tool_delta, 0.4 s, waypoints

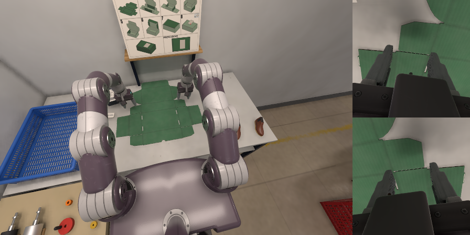R 49 674 599, -9 100 3, 98 8 19, 60. L -309 675 532, 7 100 6, 98 -8 19, 60. Base. Head -11 57. Camera 749, 0 84 54, 100 0 0

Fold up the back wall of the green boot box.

R500501523 L499499522 B500500500
